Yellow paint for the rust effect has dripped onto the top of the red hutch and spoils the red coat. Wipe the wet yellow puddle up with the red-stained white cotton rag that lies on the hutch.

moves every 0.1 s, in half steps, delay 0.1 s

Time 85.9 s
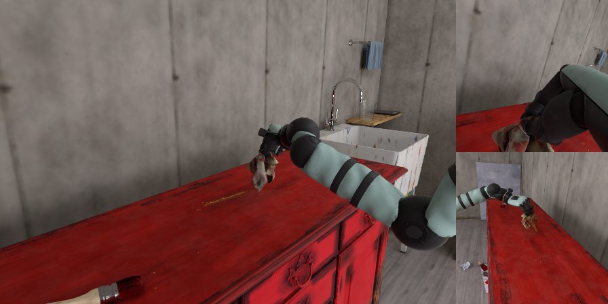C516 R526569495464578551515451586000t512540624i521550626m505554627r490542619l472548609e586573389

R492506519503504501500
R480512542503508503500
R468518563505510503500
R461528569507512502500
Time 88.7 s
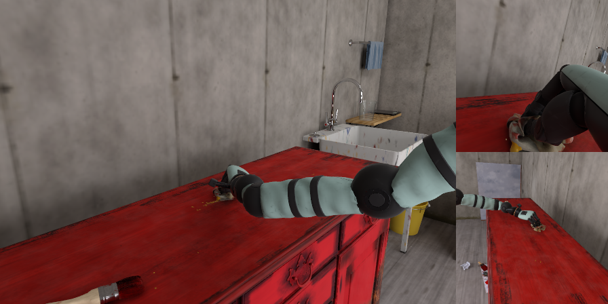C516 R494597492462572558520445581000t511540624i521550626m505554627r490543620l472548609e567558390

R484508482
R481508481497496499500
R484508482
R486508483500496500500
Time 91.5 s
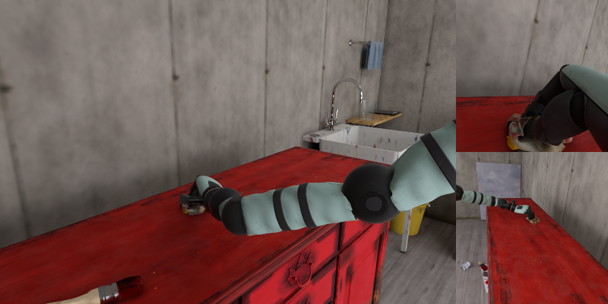C516 R473597469453571552508445583000t511540624i521550626m505554627r490544620l472548609e560555380

R490508482497496499500
R490508482
R493508483500498500500
R490508480500496500500
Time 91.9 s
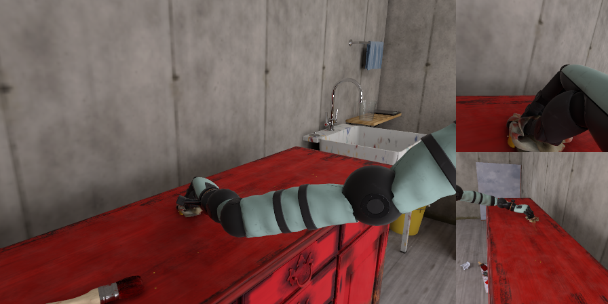C516 R470597466452572551506445583000t511540624i521550626m505554627r490544620l472548609e559555379

R492508482
R491508484497498499500
R490508482498496501500
R490508482
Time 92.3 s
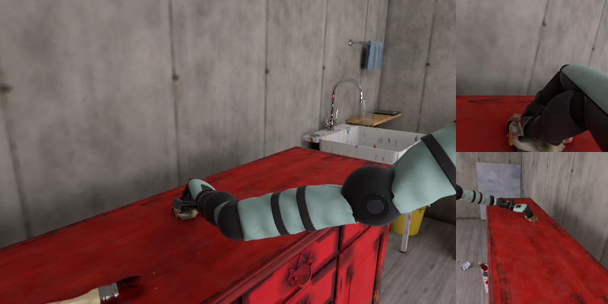C516 R468597463451572550504445583000t511540624i521550626m505554627r490543620l472548609e558555377

R492508482499498498500
R490508482497496499500
R493508483
R493508485500498500500
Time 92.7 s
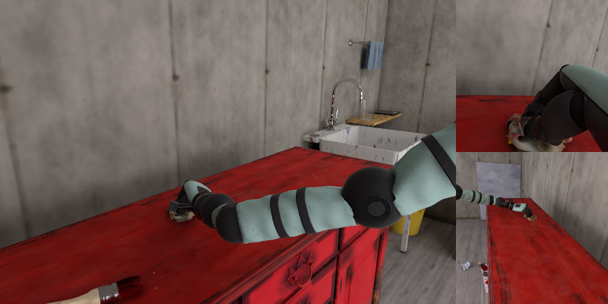C516 R466597459450572548502445583000t512540624i521550626m505554627r490544620l472548609e558555376

R494508487
hold
hold
hold
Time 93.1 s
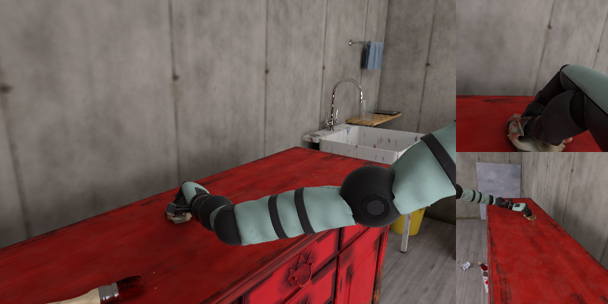C516 R464597458449571549502444583000t512540624i521550626m505554627r490544620l472548609e557554375

R501486497
R501462497
R502434499
R501414502
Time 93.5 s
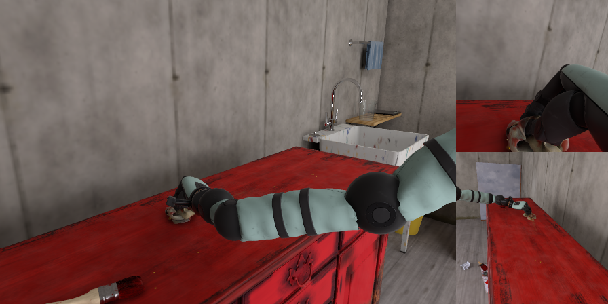C516 R465592457450572548501445583000t511540624i521550626m505554627r490542619l472548609e559556374

R506410506
R515414514
R537436530497504499500
R559460546497508499500
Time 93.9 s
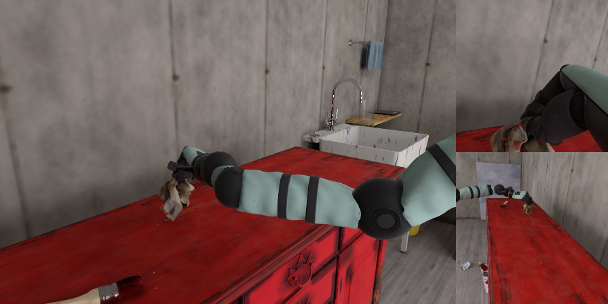C516 R467572460450572548502445584000t511540624i521550626m505554627r490542619l472548609e561559374

R573482557499510498500
R575494558499510498500
R575500558497510499500
R574500560497510499500
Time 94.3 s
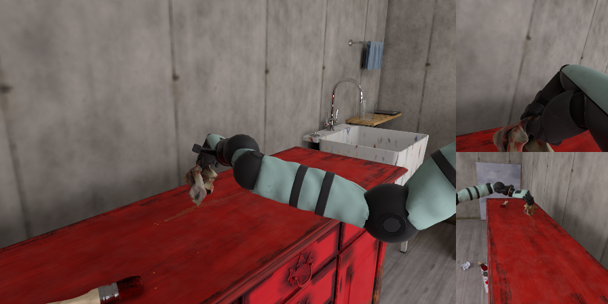C516 R483569472454573550507446584000t511540624i521550626m505554627r490542619l472548609e567563379

R574502560499510498500
R576500560499510498500
R578500559497510499500
R576498560497510499500
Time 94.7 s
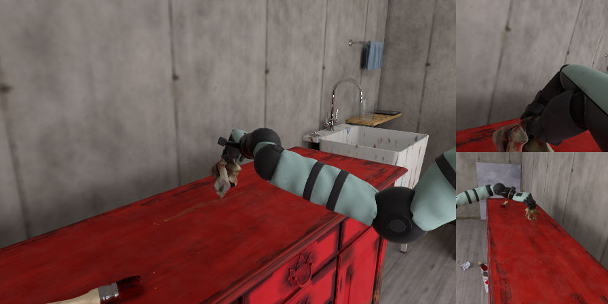C516 R501569485459575553513448584000t511540624i521550626m505554627r490542619l472548609e574567384

R574500560499510498500
R574500560499510498500
R576500560497510499500
R575498558497508499500
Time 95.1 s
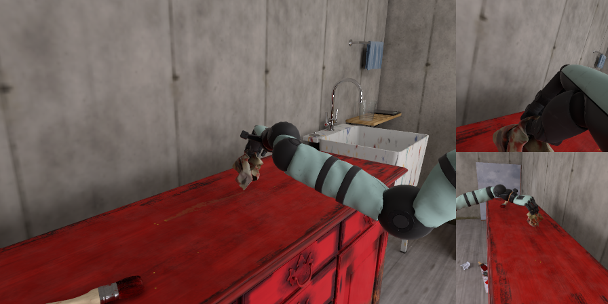C516 R518569498464576554518449584000t511540624i521550626m505554627r490542619l472548609e580568390

R573500557497508499500
R568500554499510498500
R551500541
R534500527500504500500
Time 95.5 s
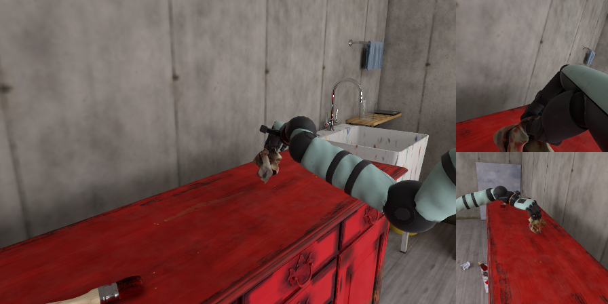C516 R533569510468577556523449583000t511540624i521550626m505554627r490542619l472548609e586569396

R517500514
hold
hold
hold
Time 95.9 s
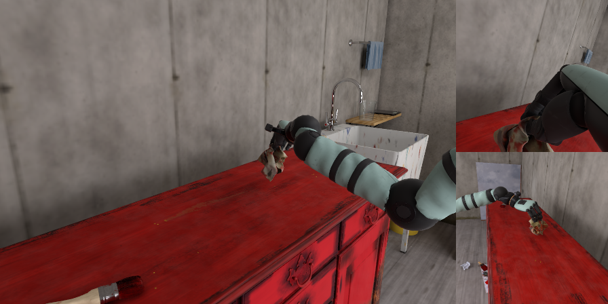C516 R536569513469577556524450583000t511540624i521550626m505554627r490542619l472548609e588568398

hold
hold
hold
hold
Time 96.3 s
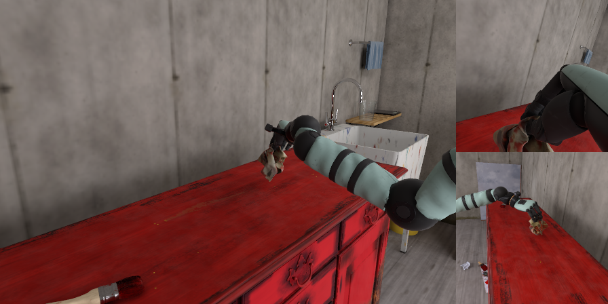C516 R536569513469577556524449583000t511540624i521550626m505554627r490542619l472548609e588568398

hold
hold
R517500514500504500500
R536502528500506500500
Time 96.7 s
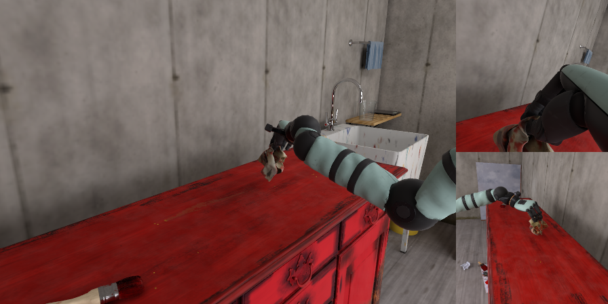C516 R537569513469577556524449583000t511540624i521550626m505554627r490542619l472548609e587568398

R554502544500510500500
R565502553500512500500
R574500560501514502500
R579502563503514501500
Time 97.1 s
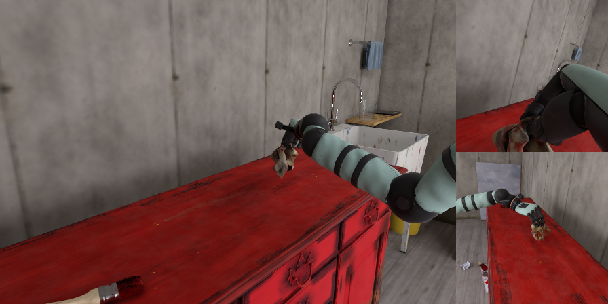C516 R550569524474577558531450581000t511540624i521550626m505554627r490542619l472548609e590567402

R576502562502514499500
R576502562500516500500
R576504562503516501500
R576510560502514499500
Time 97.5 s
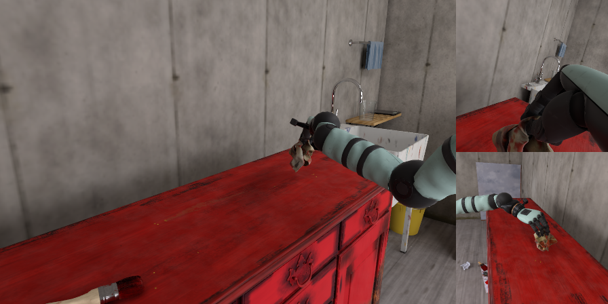C516 R567570538480576562540449576000t511540624i521550626m505554628r490542619l472548609e595563411

R564524551500512500500
R549538541501512502500
R534554527
R519560515502502499500
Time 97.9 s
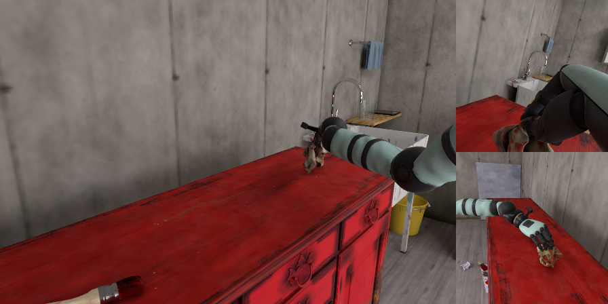C516 R581577548485576564547449572000t511540624i521550626m505554628r490542619l472548609e599558418

R510564505
R503566501
R500556500
R500540500
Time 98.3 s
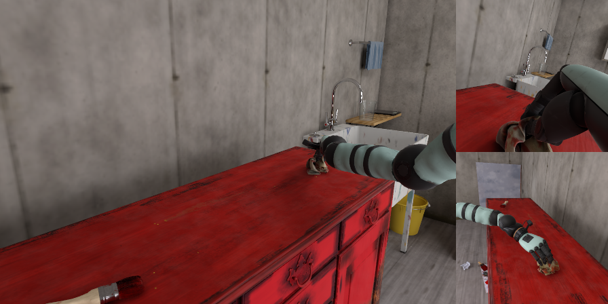C516 R583591549486575564547448571000t511540624i521550626m505554628r490542619l472548609e601557419

R500522500
hold
hold
hold
